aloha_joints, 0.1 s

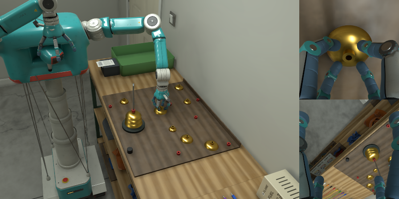R joints 113 16 -50 74 106 -115 0, 351 51 454, 0 0 -100, 0 100 0, 126, tips 0 -73 123, 72 0 123, 0 72 123, -72 0 123. L joints 71 90 -110 94 -79 47 -32, 365 556 38, 0 0 -100, 71 -70 0, 35, tips 0 24 123, 25 0 123, 0 -24 123, -25 0 123. Torso joints 534. Base. Camera 1483 41 998, -75 30 -60, 34 94 3
[1.237, 1.576, -1.913, 1.643, -1.382, 0.815, -0.566, 0.28, 0.000, 0.024, 0.123, 0.025, 0.000, 0.123, 0.000, -0.024, 0.123, -0.025, 0.000, 0.123, 1.965, 0.279, -0.871, 1.292, 1.850, -2.007, -0.003, 1.00, 0.000, -0.073, 0.123, 0.072, 0.000, 0.123, 0.000, 0.072, 0.123, -0.072, 0.000, 0.123, 0.534, 0.000, 0.000, 0.000]

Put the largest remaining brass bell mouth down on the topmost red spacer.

[1.238, 1.577, -1.914, 1.644, -1.383, 0.816, -0.566, 0.23, 0.000, 0.020, 0.123, 0.020, 0.000, 0.123, 0.000, -0.020, 0.123, -0.021, 0.000, 0.123, 1.965, 0.279, -0.871, 1.293, 1.850, -2.007, -0.003, 1.00, 0.000, -0.073, 0.123, 0.072, 0.000, 0.123, 0.000, 0.072, 0.123, -0.072, 0.000, 0.123, 0.534, 0.000, 0.000, 0.000]
